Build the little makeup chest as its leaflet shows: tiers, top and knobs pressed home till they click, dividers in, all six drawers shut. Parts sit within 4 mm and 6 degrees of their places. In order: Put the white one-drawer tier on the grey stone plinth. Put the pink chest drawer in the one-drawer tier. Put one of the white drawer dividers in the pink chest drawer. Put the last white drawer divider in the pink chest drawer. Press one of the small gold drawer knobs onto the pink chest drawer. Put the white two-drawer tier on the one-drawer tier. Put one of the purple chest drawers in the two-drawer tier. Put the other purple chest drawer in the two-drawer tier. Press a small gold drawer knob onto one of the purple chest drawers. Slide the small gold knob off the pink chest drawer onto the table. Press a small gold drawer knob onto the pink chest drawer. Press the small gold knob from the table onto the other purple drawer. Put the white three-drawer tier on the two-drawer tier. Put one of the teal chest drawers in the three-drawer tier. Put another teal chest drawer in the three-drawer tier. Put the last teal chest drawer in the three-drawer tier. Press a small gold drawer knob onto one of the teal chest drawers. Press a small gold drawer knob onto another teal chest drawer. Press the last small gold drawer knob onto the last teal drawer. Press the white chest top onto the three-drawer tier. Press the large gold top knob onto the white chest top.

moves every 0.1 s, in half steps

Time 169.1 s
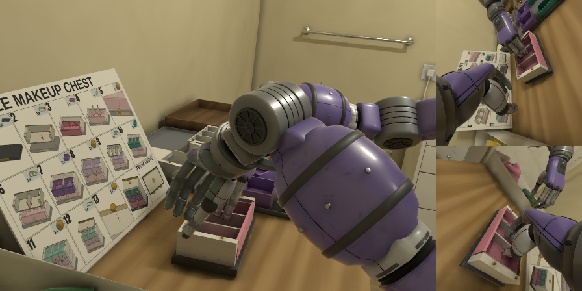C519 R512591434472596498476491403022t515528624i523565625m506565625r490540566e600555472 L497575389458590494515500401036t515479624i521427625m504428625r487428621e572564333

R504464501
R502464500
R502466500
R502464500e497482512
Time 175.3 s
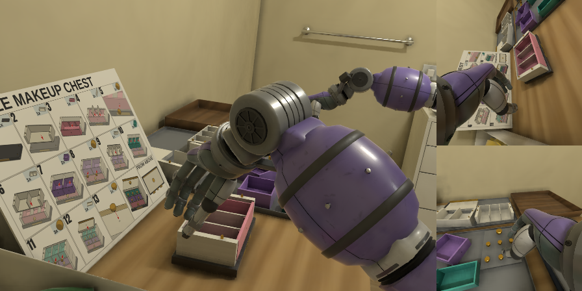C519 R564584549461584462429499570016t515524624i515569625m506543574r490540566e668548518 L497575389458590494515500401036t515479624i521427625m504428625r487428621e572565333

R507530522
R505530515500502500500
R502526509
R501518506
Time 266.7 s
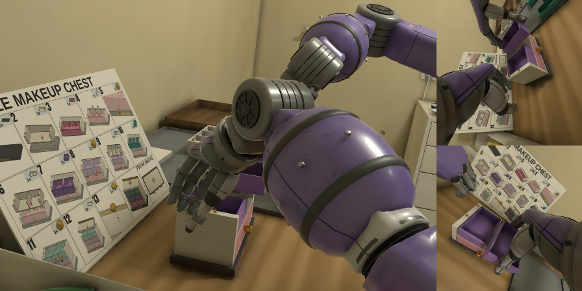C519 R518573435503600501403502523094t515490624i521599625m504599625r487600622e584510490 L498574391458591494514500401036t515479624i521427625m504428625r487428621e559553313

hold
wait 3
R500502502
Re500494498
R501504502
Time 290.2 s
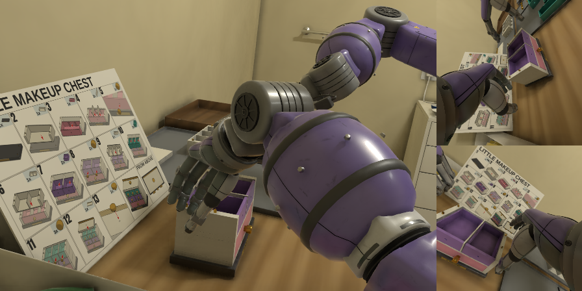C519 R520571449478598501405479523096t515489623i521606624m504606625r487607622e593510502 L498574391459591496514502401036t515479624i521427625m504428625r487428621e559554313

R541498596484500496500 L502502500504500499500
R543500600482500496500 L500502500505500497500
R541504598482500496500e602520565 L500502500505500497500
R540506602482500496500 L500502500506500499500
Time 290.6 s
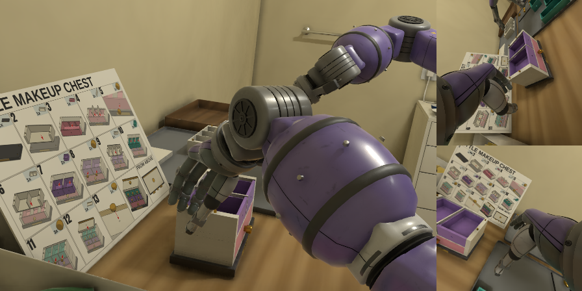C519 R529571470481597489405484526096t515488623i521606624m504606625r487607622e614514518 L498575391460592499514505401036t515479624i521427625m504428625r487428621e560554312

R541506598484500496500 L500500500506500499500
R539508597484500496500 L500500500504500499500
R537512597482500498500e591524523 L500502502504500499500
R538516595482502498500 L500504502504500499500
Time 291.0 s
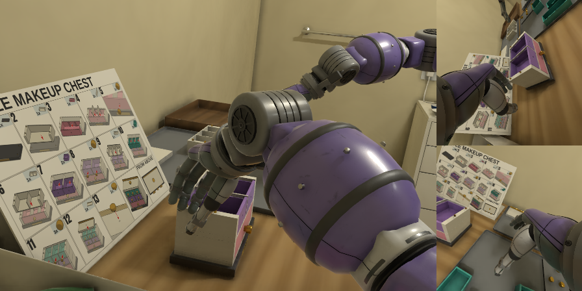C519 R537573490482595476404489527096t515488623i521606624m504606625r487607622e635519525 L498575391461592503514509401036t515479624i521427625m504428625r487428621e561555311

R541518598484502496500 L500502500505500497500
R544520594484500496500 L502500500505500497500
R543522596484500496500 L502502500504498499500
R543526598484500496500 L500502500506498499500
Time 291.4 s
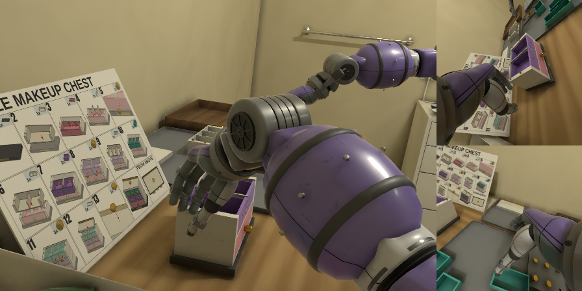C519 R547578510484592465404495529096t515488623i521606624m504606625r487607622e651526527 L499575392462592506515513402036t515479624i521427625m504428625r487428621e562556311

R538526591484500496500 L500500502506500499500
R537526589484500496500 L500502500504500499500
R534526582486500499500 L500502500504500499500
R535526580488500497500 L500502500504500499500
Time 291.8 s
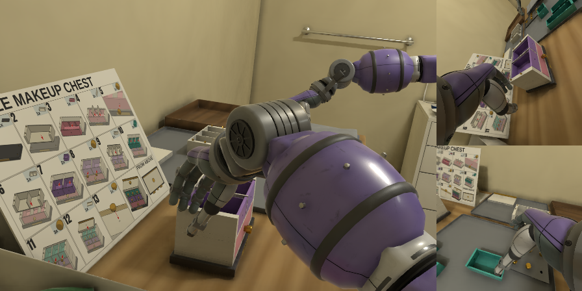C519 R555583529486588455404500529096t515488623i521606624m504606625r487607622e656529526 L498575392463592510515516402036t515479624i521427625m504428625r487428621e563556310

R532524575488500497500 L500502500504500499500
R527524570488498497500e481496502 L500502500504500499500
R522520556490500498500 L500502502
R514512536494500499500 L500500502502500499500
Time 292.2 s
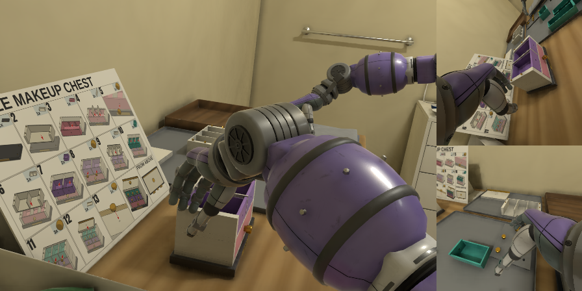C519 R561587542487584448404503529096t515488623i521606624m504606625r487607622e653529526 L498576392463592512515518403036t515479624i521427625m504428625r487428621e564556309

R509508516
R503502505500500500500
hold
R500500500
hold
Ri499500500m500494500r500499500
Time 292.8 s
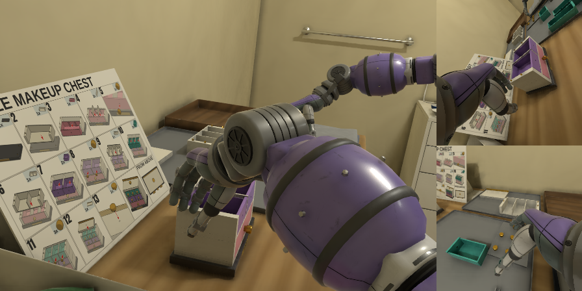C519 R562588543487584447404504529096t515488623i521606624m504606625r487607622e653529527 L499576392464592512515519403036t515479624i521427625m504428625r487428621e564557309

Ri497500500m500467494r500480501
Ri495499500m501445473r501449487
Ri495499500m502449457r502438458
Rm502473461r503458447
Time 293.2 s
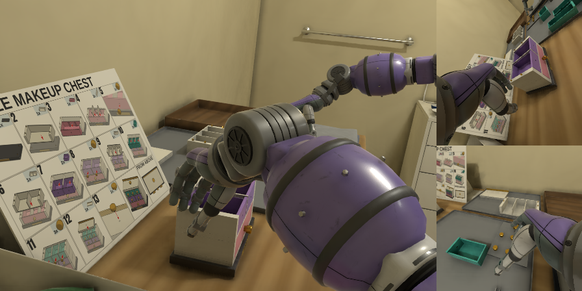C519 R561588543487584447404504529075t515488623i517606624m505551600r488554607e653529527 L499576392464592512515519403036t515479624i521427625m504428625r487428621e564556309

Rr502486460
Rm500498492
Rm500499495r500500495
Rm500500496
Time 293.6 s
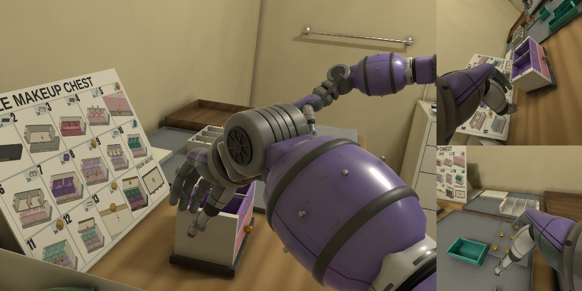C519 R561588543487584447404504529071t515488623i515606624m506543577r490540567e653529527 L499576392464592512515519403036t515479624i521427625m504428625r487428621e564556309

hold
hold
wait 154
R500504500t500505501i500495501
R500510500t500511502i500488502
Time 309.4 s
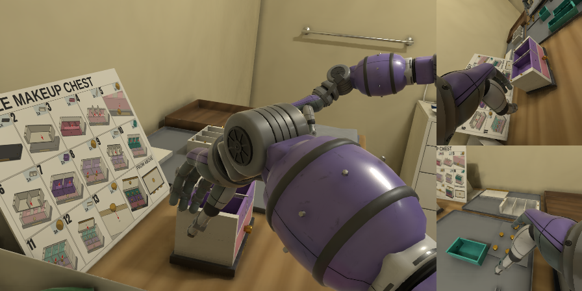C519 R561588543487584447404504529067t515491624i515602625m506544575r490540566e653529527 L499576392464592512515519403036t515479624i521427625m504428625r487428621e564556309

R500514500t500515501i500484501
R501514502t500513500i500486500
R501516502t500510500i500488500
R502516500t500510500i500488500
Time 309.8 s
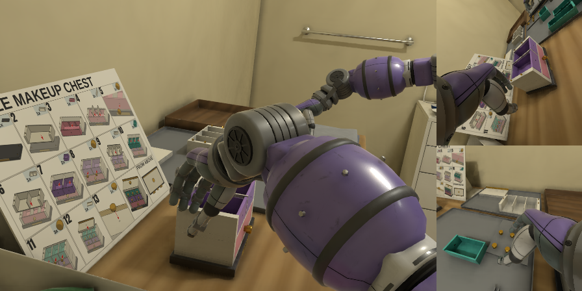C519 R562592543487584447404504529042t515507625i515584625m506544575r490540566e652530527 L499576392464592512515519403036t515479624i521427625m504428625r487428621e564556309

R500516500t500513500i500487500
R500516500i500488500
R500516500500498502500t500509500i500495500
R502516500t500509500i500495500
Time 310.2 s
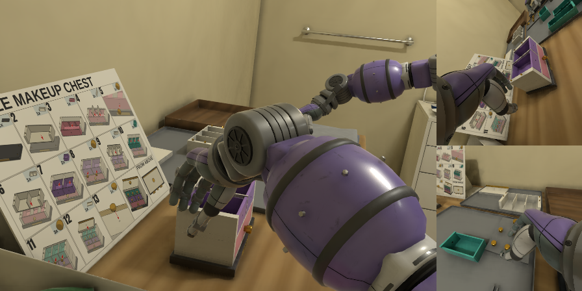C519 R562595543487584447404503528023t515520625i515572625m506544574r490540566e651531527 L499576392464592512515519403036t515479624i521427625m504428625r487428621e564556309

R502514500t500502499i500495499
R500514500t501514496i502481495m500500497r500501498
R498514501t500502500i500499500m500499500r500501500
R500514502t501512498i501492498m500500499r500500499
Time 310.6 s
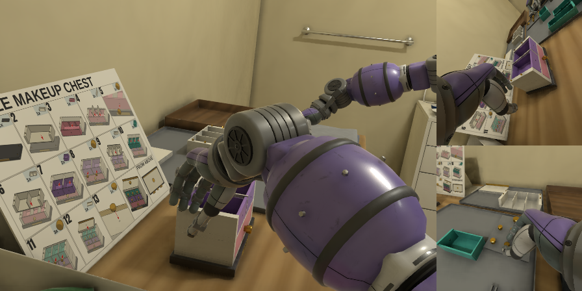C519 R562598543487584447404503528009t516528623i516562624m506543573r490541565e650532527 L499576392464592512515519403036t515479624i521427625m504428625r487428621e564556309

R500514500t499495502i498509503m500500502r500499501
R502514500t499496501
R500510500m500500501r500500501
R500506500i500502500
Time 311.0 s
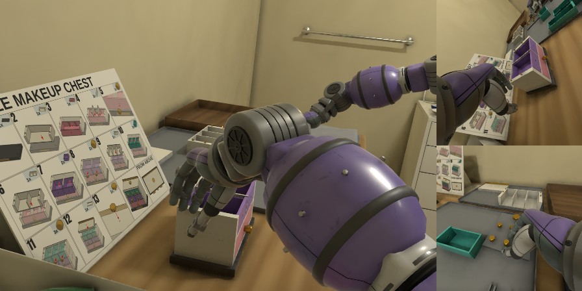C519 R562600543487584447404503528015t515526624i515568626m506543574r490540566e649532527 L499576392464592512515519403036t515479624i521427625m504428625r487428621e564556309

R500504500
hold
hold
hold
R500500500
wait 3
R499500498
Ri499501500
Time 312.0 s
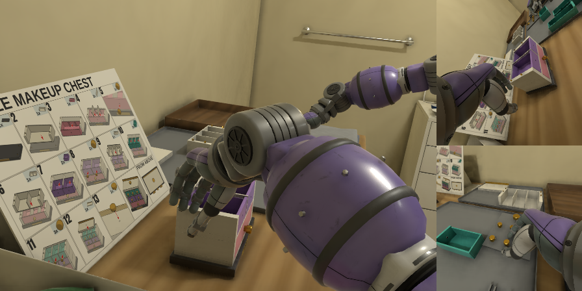C519 R562601543487584447404503528016t515525624i515568625m506543574r490540566e649532527 L499576392464592512515519403036t515479624i521427625m504428625r487428621e564556309

R499498498
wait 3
Ri500499500
hold
hold
Rt500505500i500495500
hold
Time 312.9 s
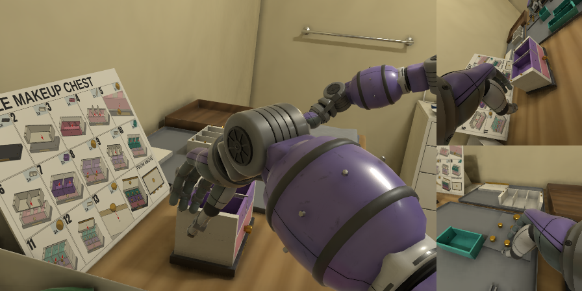C519 R562601543487584447404503528014t515526624i515567625m506543574r490540566e649532527 L499576392464592512515519403036t515479624i521427625m504428625r487428621e564556309

Rt500505500i500494500
Rt500504500i501494500
Rt500504500i501494500
Rt500504500i501494500
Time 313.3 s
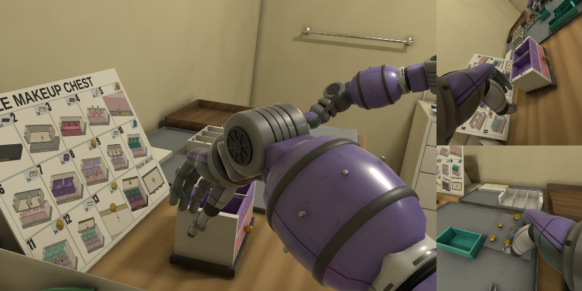C519 R562601543487584447404503528005t515532624i516560626m506543574r490540566e649532527 L499576392464592512515519403036t515479624i521427625m504428625r487428621e564556309

Rt500502500i500498500
Rt501507498i501492497m500500499r500500499
Rt501515495i502485494m500500497r500500497
Rt502521492i504479491
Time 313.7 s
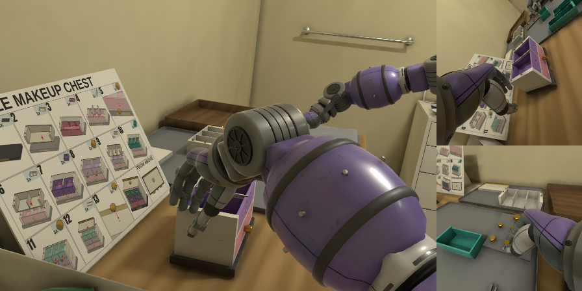C519 R562601543487584447404503528002t515533624i516557625m506543573r490540565e649532527 L499576392464592512515519403036t515479624i521427625m504428625r487428621e564556309

Rt502521492m500500497r500500497
Rt502521492i503479491m500500497r500500497
Rt503520493m500500497r500500497
Rt505519493m500500497r500500497
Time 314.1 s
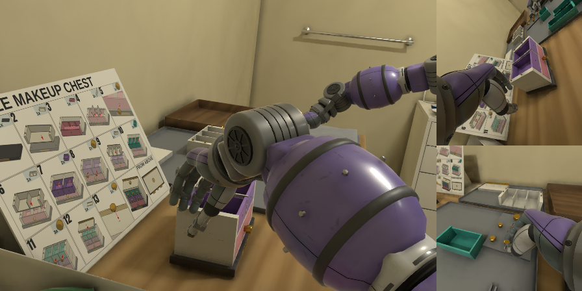C519 R562601543487584447404503528001t513535624i520557626m506543569r490540561e649532527 L499576392464592512515519403036t515479624i521427625m504428625r487428621e564556309

hold
Rt506520493m500500497r500501497
hold
Rt506520493m500500497r500501498
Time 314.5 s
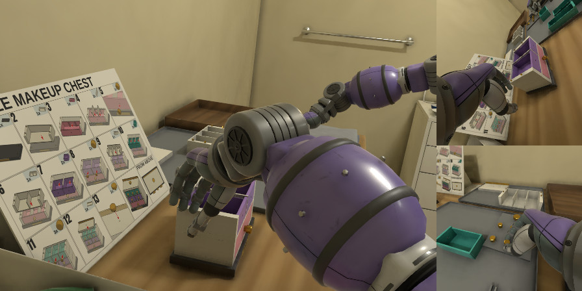C519 R562601543487584447404503528001t514534624i519557626m506544566r490541558e649532527 L499576392464592512515519403036t515479624i521427625m504428625r487428621e564556309

hold
Rm500501498r500501499
hold
hold
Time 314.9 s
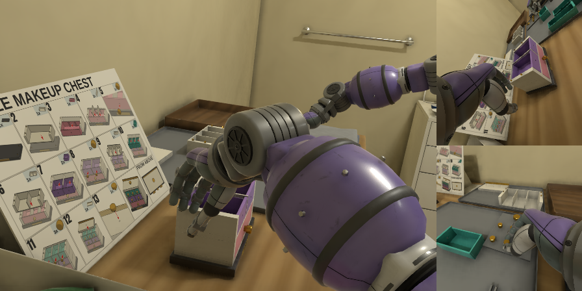C519 R562601543487584447404503528002t515534624i519557626m506544563r490542556e649532527 L499576392464592512515519403036t515479624i521427625m504428625r487428621e564556309

R500496500t505519493i500480491m500501499r500501499
R500494500t505518494i500481492
R500490500t504517494i502483493
R502488500i503484494
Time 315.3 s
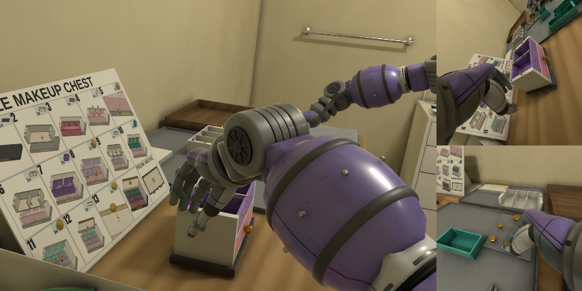C519 R562599543487584447404503528002t519534624i516557625m506545562r490543556e649532527 L499576392464592512515519403036t515479624i521427625m504428625r487428621e564556309

R502484500t500516494
R500480500t500516495
R500476500
R498472500
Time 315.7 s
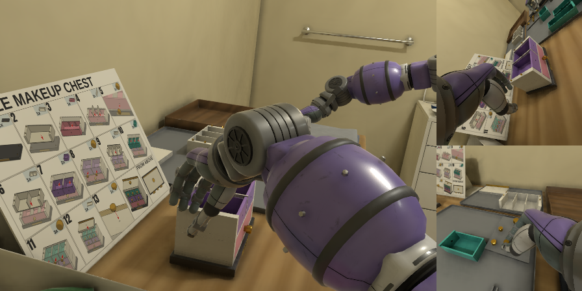C519 R562595543487584447404503528002t519534624i516557625m506545562r490543556e651531527 L499576392464592512515519403036t515479624i521427625m504428625r487428621e564556309

R498470500t499515495
R500472500
R500482500
hold
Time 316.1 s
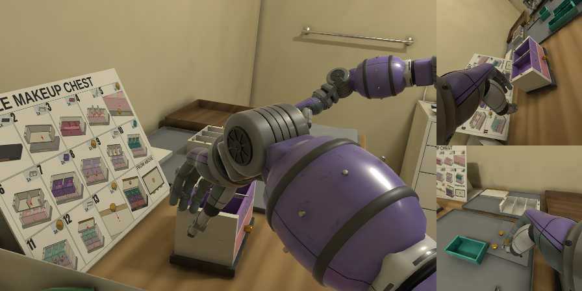C519 R562590543487584447404503528002t518534624i516557625m506545562r490543556e652530527 L499576392464592512515519403036t515479624i521427625m504428625r487428621e564556309

hold
Rt499515495
hold
hold
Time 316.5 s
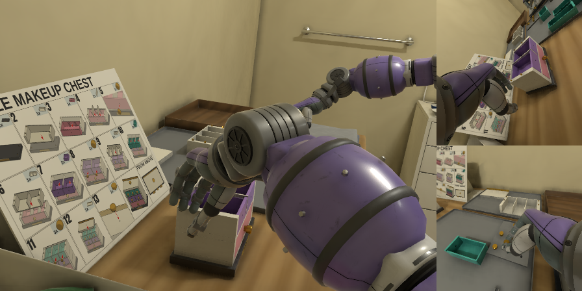C519 R562590543487584447404503528002t518534624i516558626m506545562r490543556e652530527 L499576392464592512515519403036t515479624i521427625m504428625r487428621e564556309

R496496481505496503500
R491490461511490507500
R487484442518484512500t498515495
R485484431521480515500
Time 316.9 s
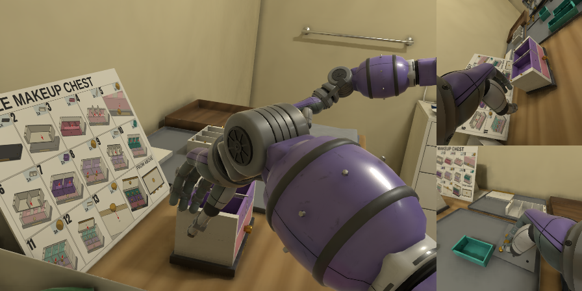C519 R560588536486587453402496522002t517534624i516558626m506545562r490543556e656530526 L499576392464592512515519403036t515479624i521427625m504428625r487428621e564556309

R483484424523476516500
R481484422523476516500
R481486422523478516500
R482488420523478516500
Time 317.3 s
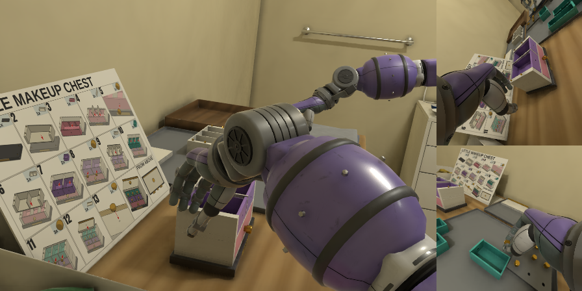C519 R556585520483593466401483503002t515534624i516558626m506545562r490543556e659530526 L498576392464592512515519403036t515479624i521427625m504428625r487428621e564556310

R482486420523476516500
R482488420523476516500
R485490423523478516500
R486492427523478516500
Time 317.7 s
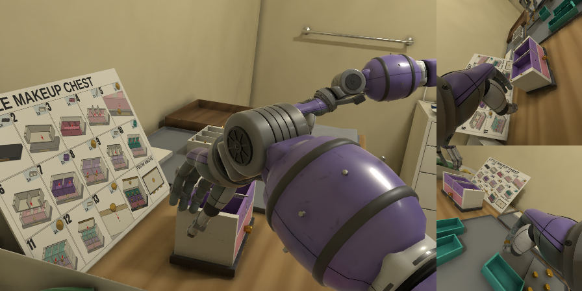C519 R552583506478595478405474485002t515534624i516558626m506545562r490543556e658530526 L499576392464592512515519403036t515479624i521427625m504428625r487428621e564556310

R486494427523476516500
R486496429523476516500
R486498427523478516500
R486498427523478516500
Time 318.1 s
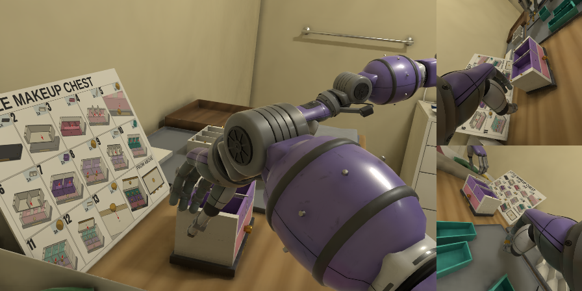C519 R548582489468595492413468462002t515534624i516558626m506545562r490543556e652530527 L499576392464592512515519403036t515479624i521427625m504428625r487428621e564556310

R488498429523478516500e461494501
R488500429523476516500
R488500429523476518500t502515495
R488504429523478516500
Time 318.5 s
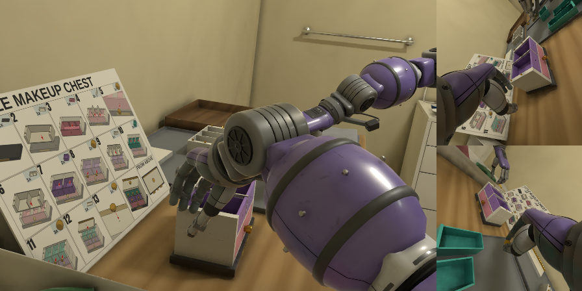C519 R545582474458591502426467442002t515534624i516558626m506545562r490543556e644530527 L498576392464592512515519403036t515479624i521427625m504428625r487428621e564556309

R488502429523478516500
R486502429523478516500
R485502431523478516500e439506490
R485502431525478516500
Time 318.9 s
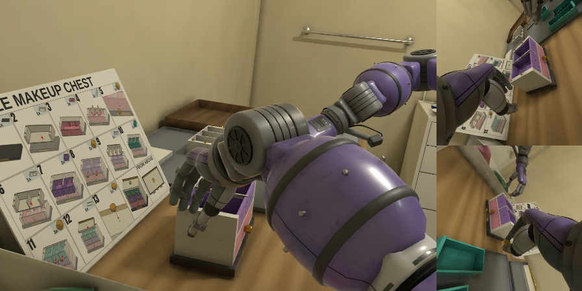C519 R541582459447584510440471425002t515534624i516558626m506545562r490543556e631532525 L499576392464592512515519403036t515479624i521427625m504428625r487428621e563557310

R485502433525478516500
R486504429523478516500
R484506428521478515500
R482506426521478515500
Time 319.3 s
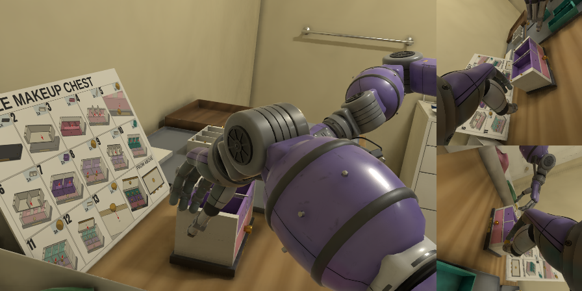C519 R537582444436575514456479413002t515534624i516558626m506545562r490543556e617534520 L499576392464592512515519403036t515479624i521427625m504428625r487428621e563557310

R481506424523478516500
R481506422521478515500e424500454
R481508424522480513500
R480508428522480513500
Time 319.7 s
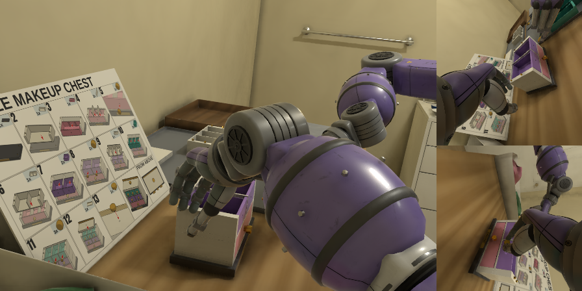C519 R532583428426566515472491404002t515534624i516558626m506545562r490543556e601535511 L498576392464592512515519403036t515479624i521427625m504428625r487428621e563557310

R481508432518482512500
R482504445512486509500
R482504463509492506500
R483502478 L500500500
